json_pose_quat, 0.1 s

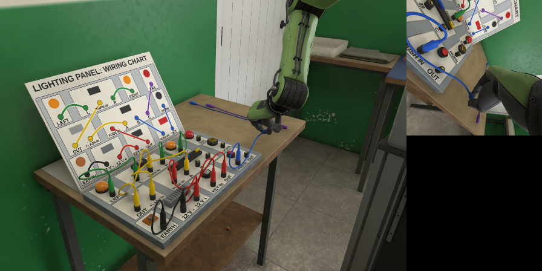R -19 -434 896, -56 -8 -83, 14 -99 0, 0, tips 15 36 124, 17 58 125, 7 45 63, -10 43 56. Camera 705 72 1332, -60 -65 -47, -74 67 1
{"arm": {"position": [-0.019, -0.434, 0.896], "rotation": [0.020, 0.953, 0.066, -0.295], "gripper": 0.000, "thumb": [0.015, 0.036, 0.124], "index": [0.017, 0.058, 0.125], "middle": [0.007, 0.045, 0.063], "ring": [-0.010, 0.043, 0.056]}}

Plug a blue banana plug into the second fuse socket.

{"arm": {"position": [-0.018, -0.435, 0.921], "rotation": [0.018, 0.953, 0.065, -0.295], "thumb": [0.021, 0.063, 0.112], "index": [0.021, 0.029, 0.112]}}
